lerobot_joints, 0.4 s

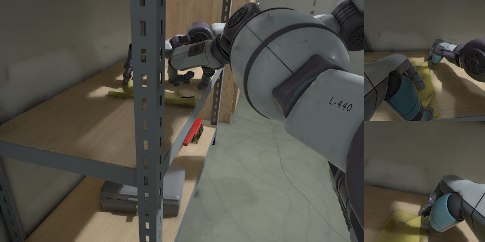R joints 32 25 -13 96 20 -23 32, 727 -227 475, 40 37 -83, 91 -16 37, 0, tips 19 48 154, 26 63 155, 9 56 79. L joints 49 20 -68 110 -19 -61 99, 528 -181 508, 15 -54 -83, -98 -17 -7, 28, tips 21 -24 153, 22 -90 155, 9 -55 92. Torso joints 297. Camera 359 517 757, 22 -86 -45, -96 -27 4
{"right_j1.pos": 31.9, "right_j2.pos": 25.4, "right_j3.pos": -13.5, "right_j4.pos": 96.4, "right_j5.pos": 19.6, "right_j6.pos": -23.2, "right_j7.pos": 31.6, "right_grip.pos": 0, "right_thumb_x.pos": 18.6, "right_thumb_y.pos": 47.6, "right_thumb_z.pos": 154.0, "right_index_x.pos": 25.5, "right_index_y.pos": 62.9, "right_index_z.pos": 154.6, "right_middle_x.pos": 8.8, "right_middle_y.pos": 56.3, "right_middle_z.pos": 78.6, "left_j1.pos": 48.8, "left_j2.pos": 20.5, "left_j3.pos": -67.7, "left_j4.pos": 110.4, "left_j5.pos": -19.3, "left_j6.pos": -61.1, "left_j7.pos": 98.6, "left_grip.pos": 24, "left_thumb_x.pos": 21.2, "left_thumb_y.pos": -24.2, "left_thumb_z.pos": 153.0, "left_index_x.pos": 21.8, "left_index_y.pos": -90.5, "left_index_z.pos": 155.0, "left_middle_x.pos": 8.9, "left_middle_y.pos": -54.9, "left_middle_z.pos": 92.5, "t1.pos": 297.3}

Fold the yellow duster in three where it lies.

{"right_j1.pos": 31.9, "right_j2.pos": 25.3, "right_j3.pos": -13.6, "right_j4.pos": 96.0, "right_j5.pos": 19.6, "right_j6.pos": -23.0, "right_j7.pos": 31.5, "right_grip.pos": 0, "right_thumb_x.pos": 22.7, "right_thumb_y.pos": 68.3, "right_thumb_z.pos": 147.4, "right_index_x.pos": 28.4, "right_index_y.pos": 45.0, "right_index_z.pos": 147.9, "right_middle_x.pos": 8.8, "right_middle_y.pos": 56.4, "right_middle_z.pos": 78.6, "left_j1.pos": 48.5, "left_j2.pos": 22.4, "left_j3.pos": -67.7, "left_j4.pos": 109.4, "left_j5.pos": -23.7, "left_j6.pos": -55.5, "left_j7.pos": 101.2, "left_grip.pos": 16, "left_thumb_x.pos": 21.3, "left_thumb_y.pos": -29.8, "left_thumb_z.pos": 153.0, "left_index_x.pos": 22.4, "left_index_y.pos": -82.6, "left_index_z.pos": 155.0, "left_middle_x.pos": 8.9, "left_middle_y.pos": -54.9, "left_middle_z.pos": 92.6, "t1.pos": 297.1}
